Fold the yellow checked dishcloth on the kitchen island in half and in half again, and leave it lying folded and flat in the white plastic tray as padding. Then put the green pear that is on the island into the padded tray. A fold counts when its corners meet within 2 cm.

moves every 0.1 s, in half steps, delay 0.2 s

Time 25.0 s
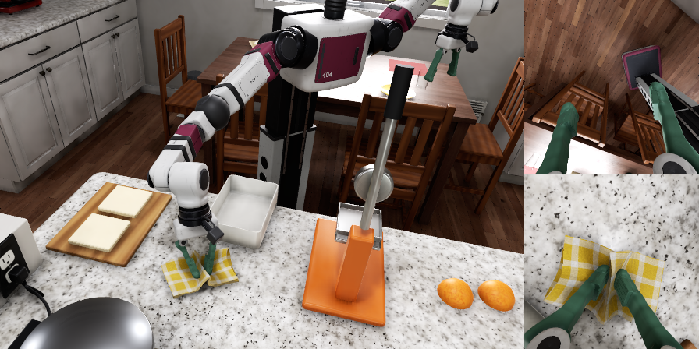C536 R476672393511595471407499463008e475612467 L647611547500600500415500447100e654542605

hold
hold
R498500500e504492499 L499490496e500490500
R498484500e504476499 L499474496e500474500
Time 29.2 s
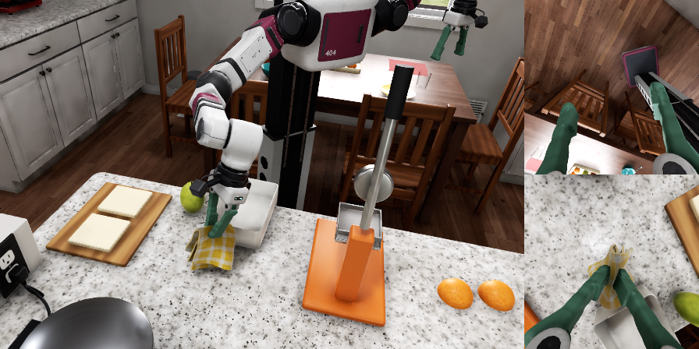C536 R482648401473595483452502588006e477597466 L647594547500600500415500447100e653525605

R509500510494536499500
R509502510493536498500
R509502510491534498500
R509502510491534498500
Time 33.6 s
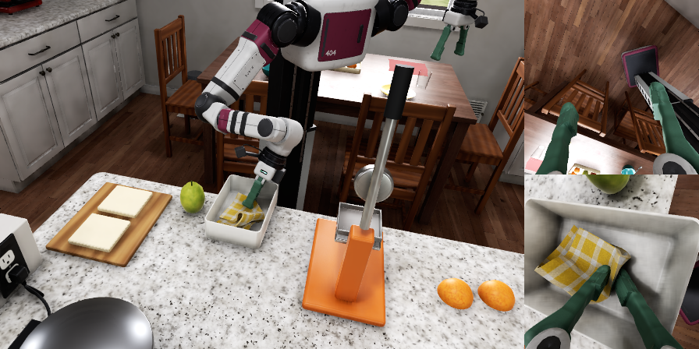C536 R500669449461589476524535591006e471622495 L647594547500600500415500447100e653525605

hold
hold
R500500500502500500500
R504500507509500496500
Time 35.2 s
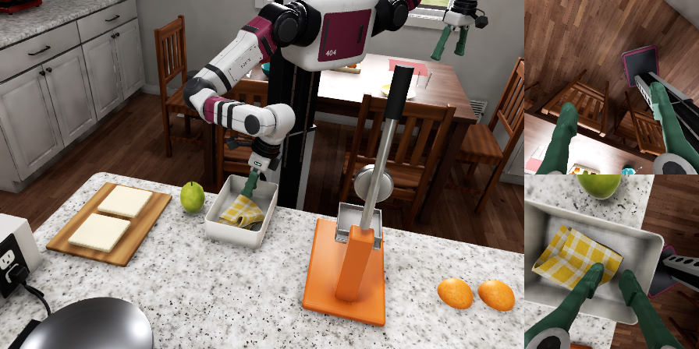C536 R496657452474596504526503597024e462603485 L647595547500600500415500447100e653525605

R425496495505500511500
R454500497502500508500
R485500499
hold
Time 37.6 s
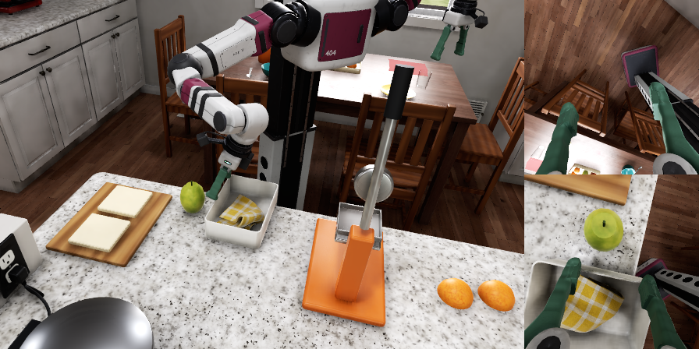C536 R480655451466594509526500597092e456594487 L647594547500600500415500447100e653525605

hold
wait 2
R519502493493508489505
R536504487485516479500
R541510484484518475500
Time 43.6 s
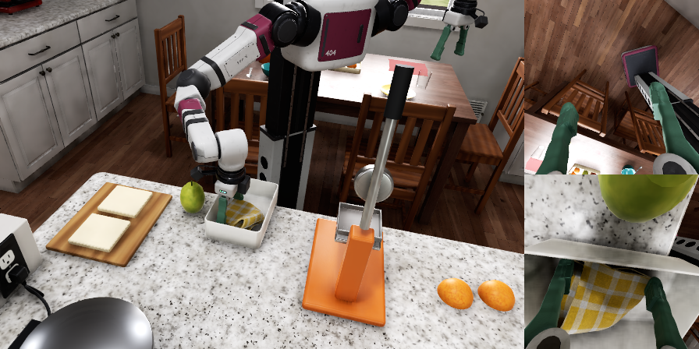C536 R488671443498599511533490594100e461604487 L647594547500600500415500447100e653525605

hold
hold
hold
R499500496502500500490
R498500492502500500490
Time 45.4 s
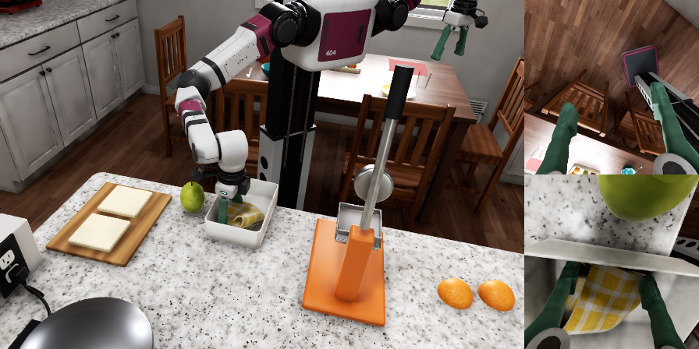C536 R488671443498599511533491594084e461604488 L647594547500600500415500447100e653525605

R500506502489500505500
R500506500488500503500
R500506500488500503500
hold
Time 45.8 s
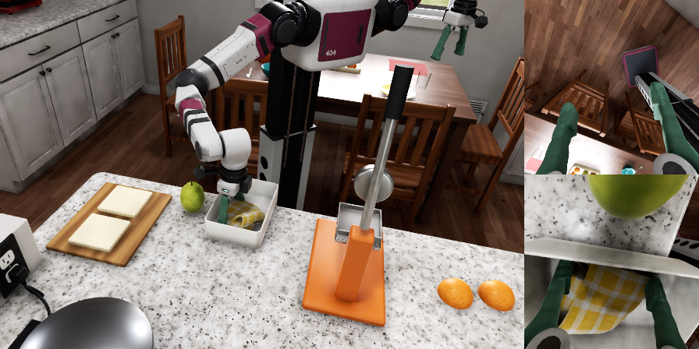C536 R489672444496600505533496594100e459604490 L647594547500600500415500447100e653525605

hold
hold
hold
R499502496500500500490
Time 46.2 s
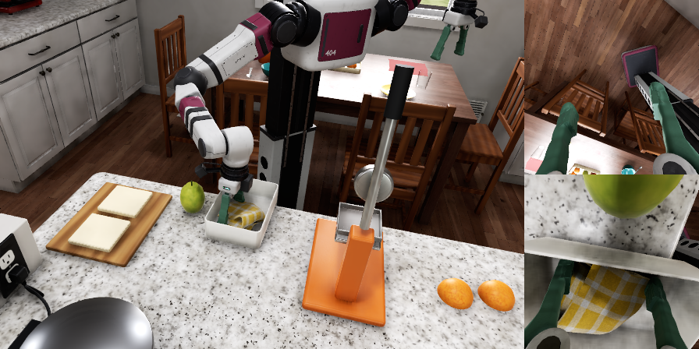C536 R489672444495600501533500594100e459604491 L647594547500600500415500447100e653525605

R499502494498500500490
R498502492498500500490
R496502493
R497502495
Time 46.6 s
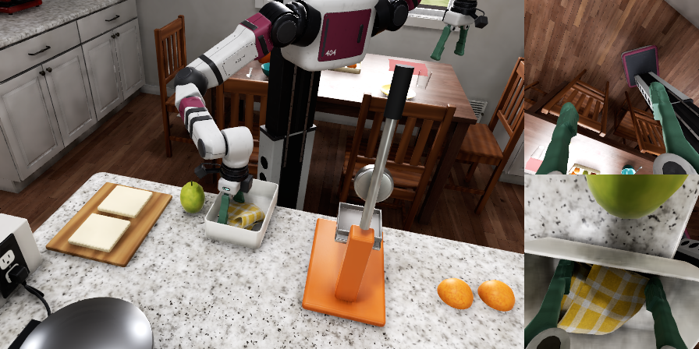C536 R489672443495600501533501594094e459604490 L647594547500600500415500447100e653525605

R497502497500500502497
hold
R500504498498500500500
hold
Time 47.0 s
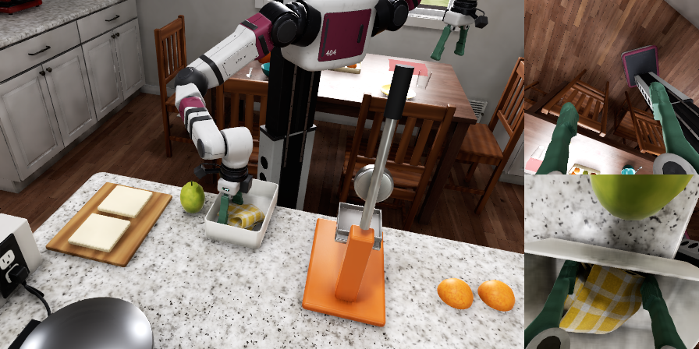C536 R488672443494600502533500594088e459604490 L647594547500600500415500447100e653525605

hold
hold
hold
R500498498508500498500
R499494496515500494500
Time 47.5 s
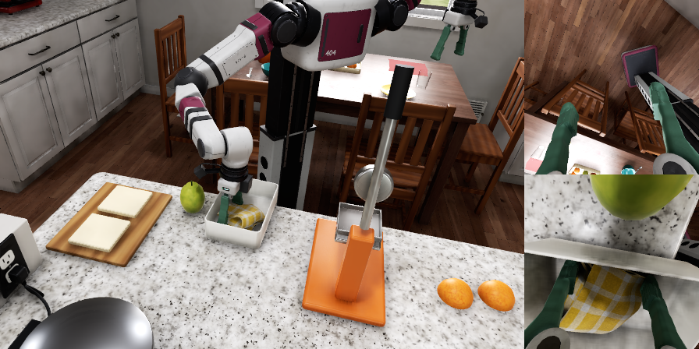C536 R488672443495600501533501594088e459604490 L647594547500600500415500447100e653525605

R499492496517500494500
R500486498516500496500
R500474502506500501500
R501462504497500505500
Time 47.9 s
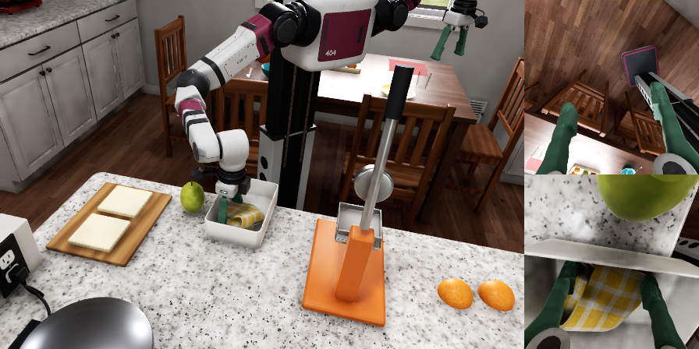C536 R488671442498599512533489594088e462604486 L647594547500600500415500447100e653525605

R500454502492500510500
R496452499492498516500
R481456498493496524500
R464464496497494530500
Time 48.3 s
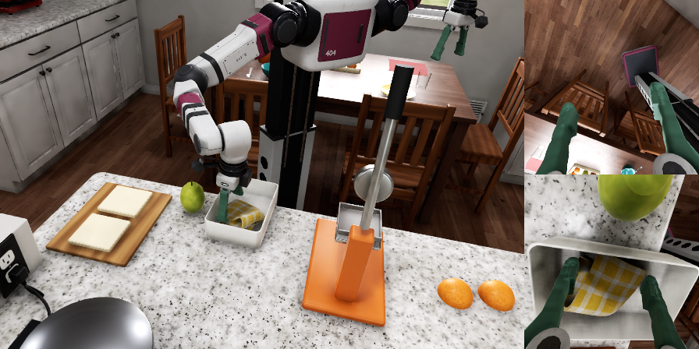C536 R488662442493599510533493594088e459598485 L647594547500600500415500447100e653525605

R447476494503492530500
R437486496506490527500
R457494500506492517500
hold
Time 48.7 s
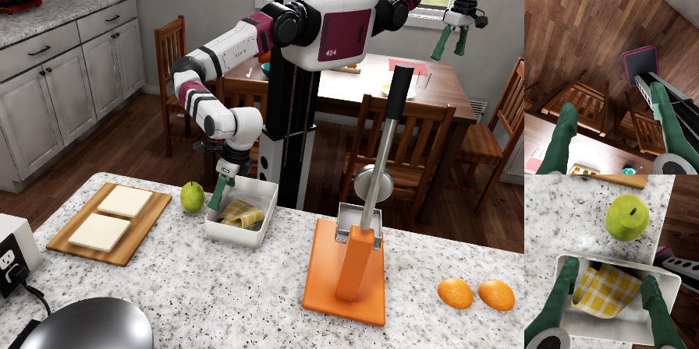C536 R479655441472596508528500596088e458594484 L647595547500600500415500447100e653525605

hold
R502500500
hold
hold
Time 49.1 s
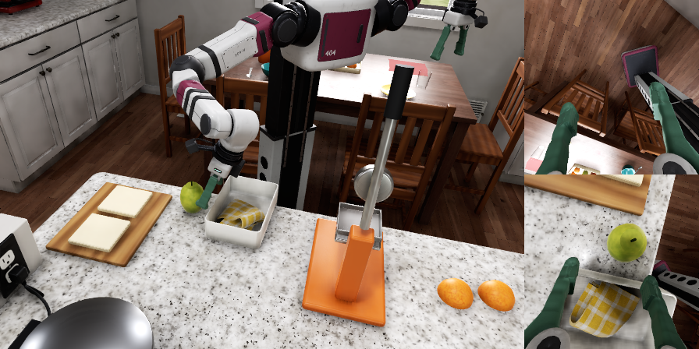C536 R475655442467594509526500597088e458594484 L647594547500600500415500447100e653525605

R533500490495510489468
R563500481491520478500
R574500476488524474500
R574500476488524474500
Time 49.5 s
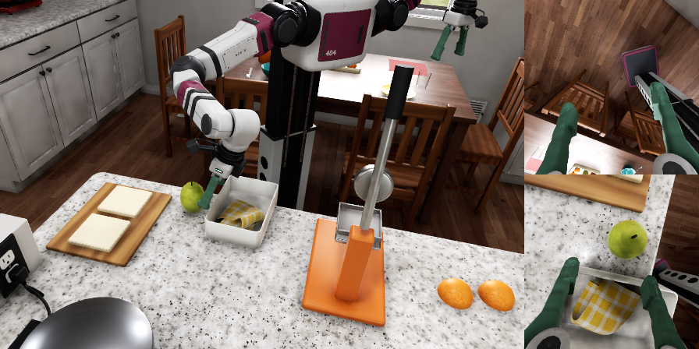C536 R480655440472596508531501595088e460596482 L647594547500600500415500447100e653525605

R567510480490520476500
R554520485493516479500
R539528491494512485500
R524532496496506493500
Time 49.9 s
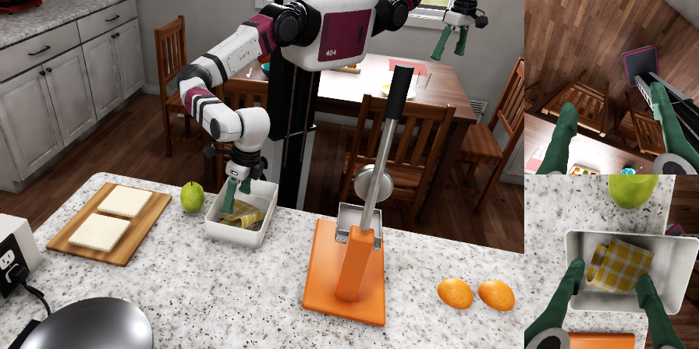C536 R495656435491600503546501589065e464601480 L647595547500600500415500447100e653525605

R515530501
R513528503
R511526504
R511526504
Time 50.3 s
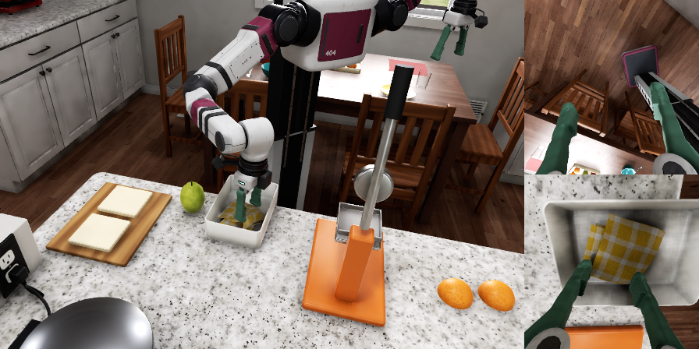C536 R501663435496600502550500587056e467607481 L647594547500600500415500447100e653525605

R509524502
R507520502
R505516503
R503516503
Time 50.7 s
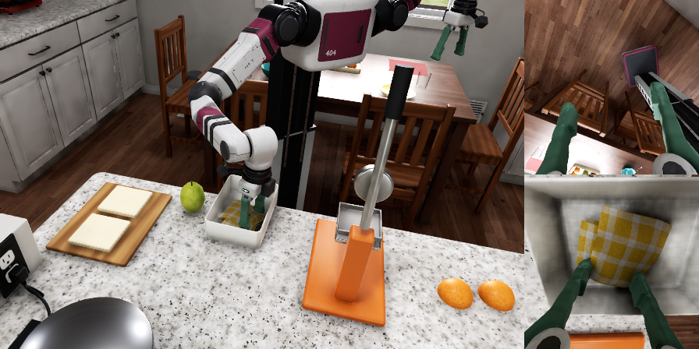C536 R503668435496600502550501587056e470611482 L647594547500600500415500447100e653525605

hold
R500508502
hold
hold
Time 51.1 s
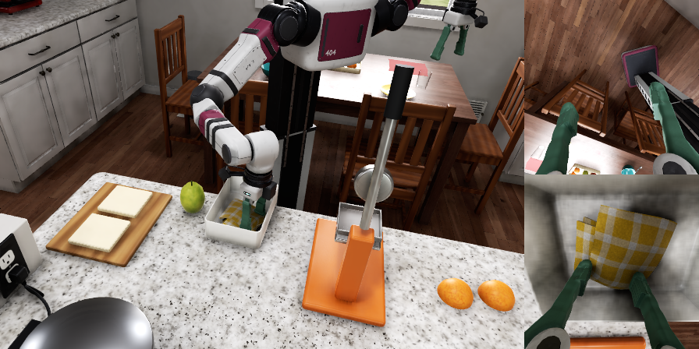C536 R503670435496600501550501587056e470612482 L647594547500600500415500447100e653525605

hold
R500488500
R500468500
R494456501503498503500
R486448503504492507500
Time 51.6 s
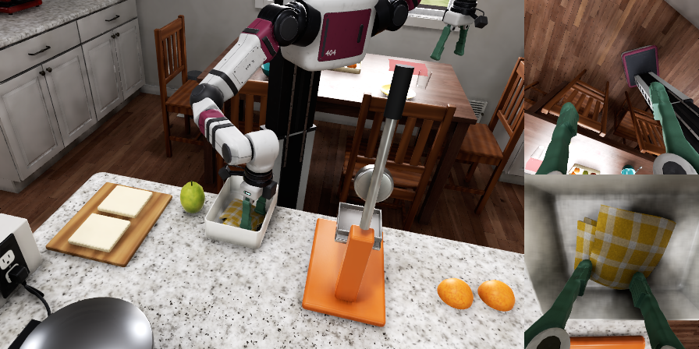C536 R503668436496600501550501587056e469610482 L647595547500600500415500447100e653525605

R468452504506486515500
R450464504509480519500
R434478499509480519500
R425490495508482517500
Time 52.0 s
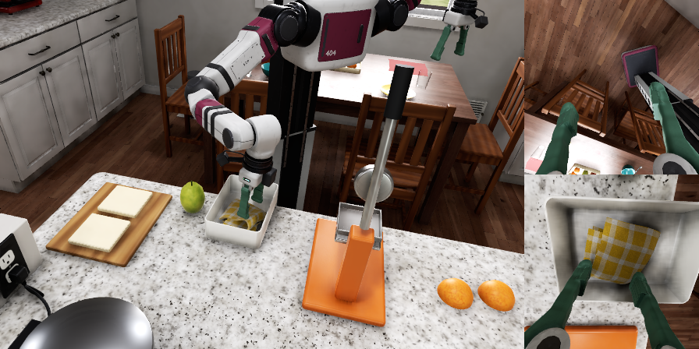C536 R498658436488599504543502590056e466603479 L647594547500600500415500447100e653525605

R422496494506482515500
R427496495505482513500
R456496496504488509500
R485498499501496504500
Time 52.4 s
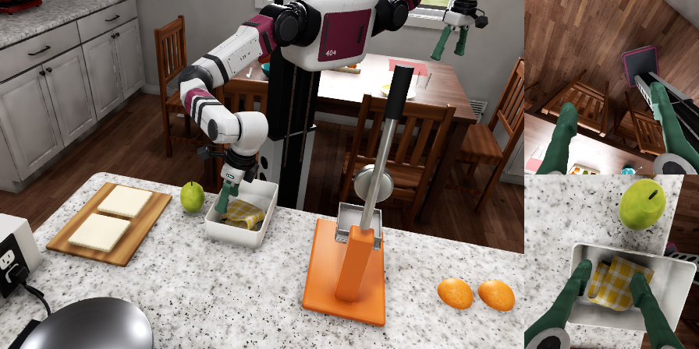C536 R482655435476597507529501596056e462597481 L647594547500600500415500447100e653525605

hold
hold
hold
hold
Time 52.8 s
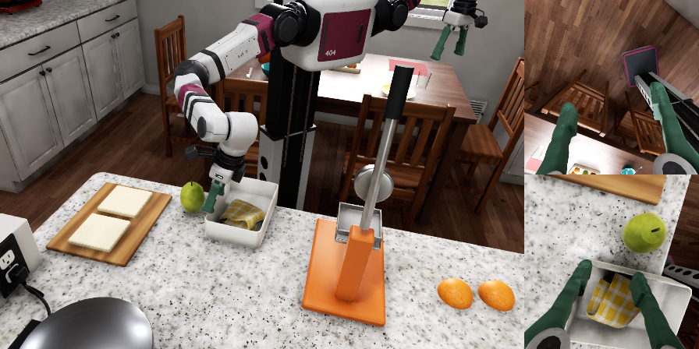C536 R478655435473596507526500597056e461596481 L647594547500600500415500447100e653525605

R527500528502506489460
R555498557504512481460
R563496567505514476460
R566498569505514476500
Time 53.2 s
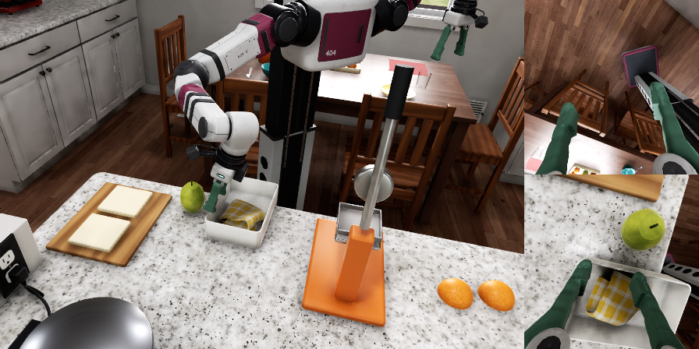C536 R483655439478597508529498596056e459595483 L647594547500600500415500447100e653525605

R563504565505512476500
R555510559505512478460
R539524544505508485460
R525538529504504491500
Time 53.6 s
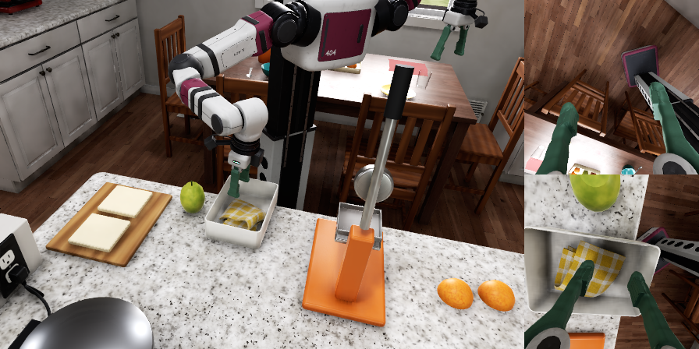C536 R496655453495599512536491593042e456594488 L647594547500600500415500447100e653525605

R512542516503502495500
R503540505
R500538502
R500536502
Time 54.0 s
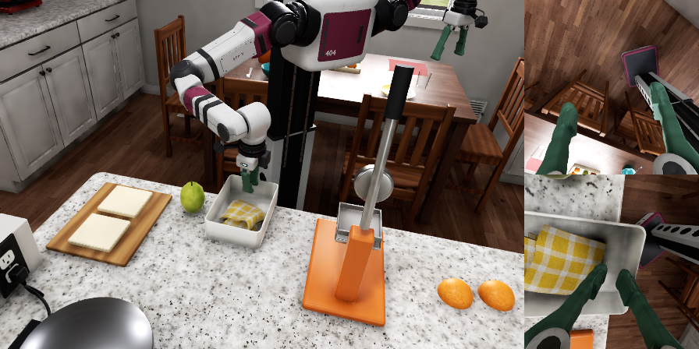C536 R501663459501599514539486591006e457603492 L647594547500600500415500447100e653525605

R500530502
R500522500
R496514493
R491508488500498498500
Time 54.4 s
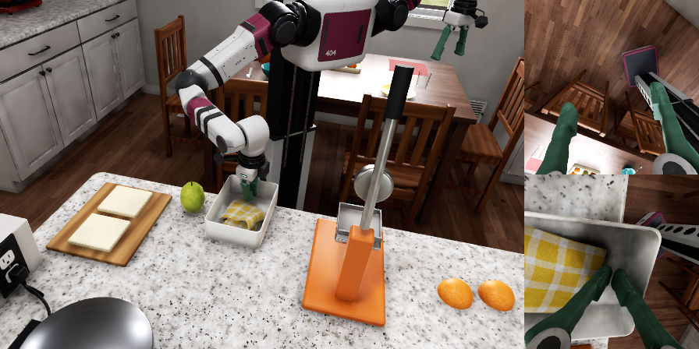C536 R501670459501599514539486591002e459608494 L647594547500600500415500447100e653525605

R489504486500494498500
R489500486500494500500
R490500486499496502500
R490500486498496500500
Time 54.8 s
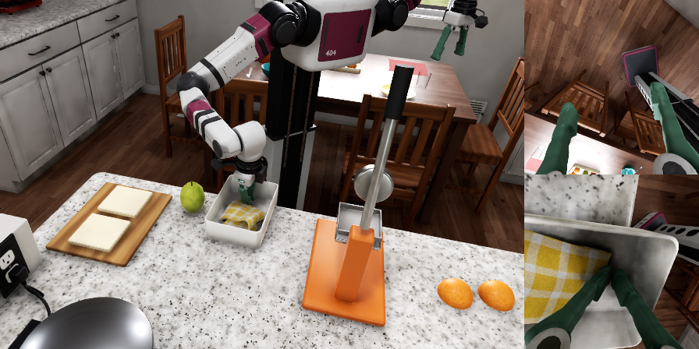C536 R499672457502599514536486592002e460608493 L647594547500600500415500447100e653525605

R491500488500496500500
R491500488500496500500
R491500488500494500500
R491500488
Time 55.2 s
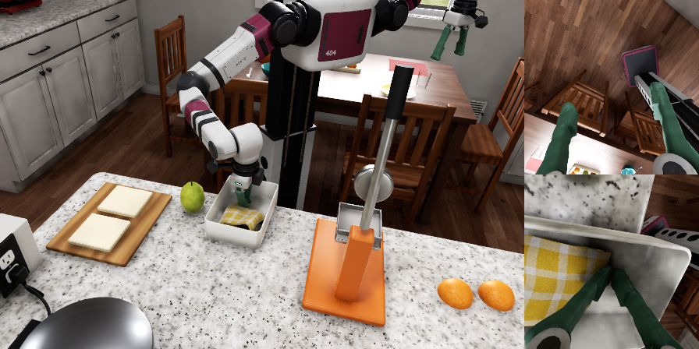C536 R497672454501599514533486593002e460607492 L647594547500600500415500447100e653525605

R496500493500498500500
hold
R500500500
hold
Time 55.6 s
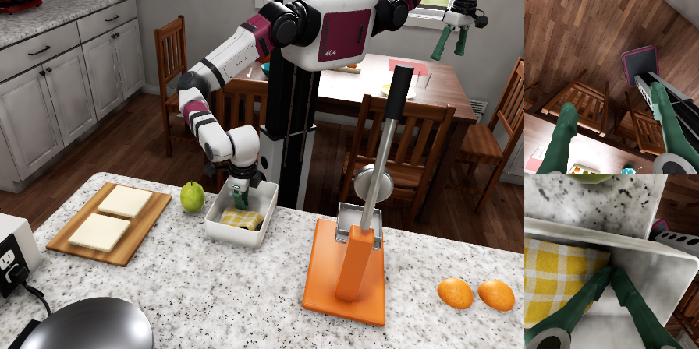C536 R496672452501599514531486594002e460607491 L647594547500600500415500447100e653525605

hold
R497500497500498500500
R494500493500496500500
R494500493500496500500
R494500493500496500500
hold
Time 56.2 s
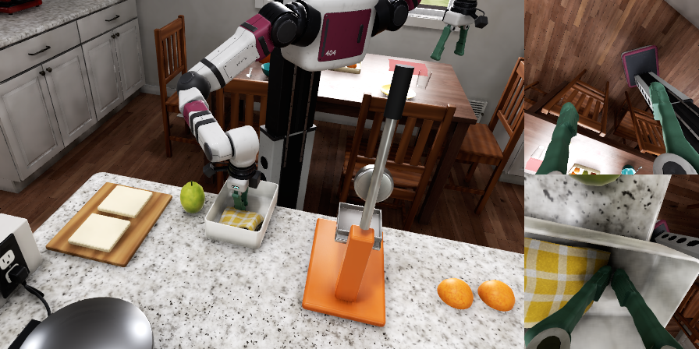C536 R495672451501599514529486595002e460607491 L647594547500600500415500447100e653525605

R498500499
hold
hold
R500478500494498499500
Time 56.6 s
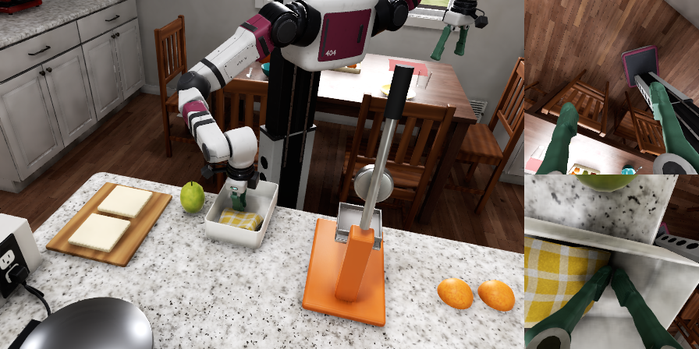C536 R494672450500599514528486595002e461607490 L647594547500600500415500447100e653525605

R502458500489498496500
R505452486485498497500
R505456468481498498500
R505468445480500501500
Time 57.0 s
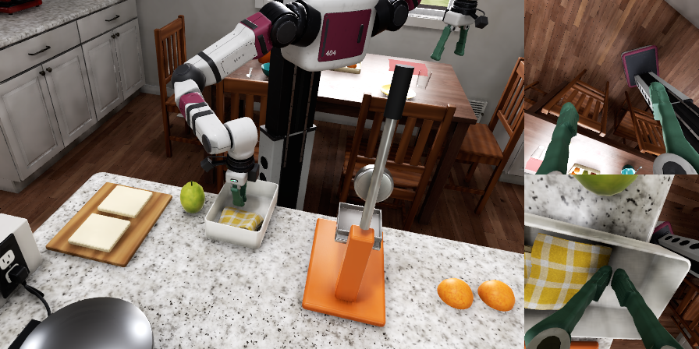C536 R494665449501600507526493596002e456599490 L647594547500600500415500447100e653525605

R506482429478500503500
R504498423481500505500
R501510428487500505500
R503518444490500502500
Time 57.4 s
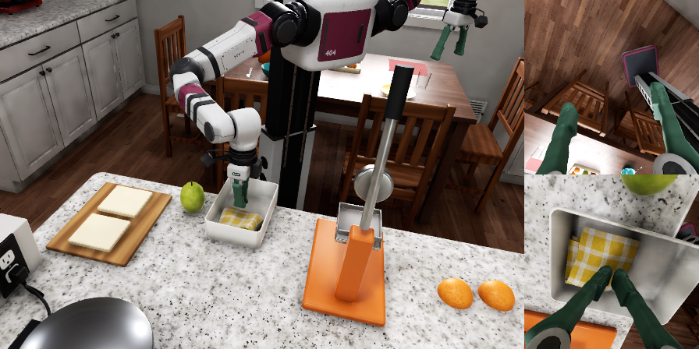C536 R495660435499600492526508596002e459598486 L647594547500600500415500447100e653525605

R505522462492500502500
R507522480
R512516491
R516510496498500500500
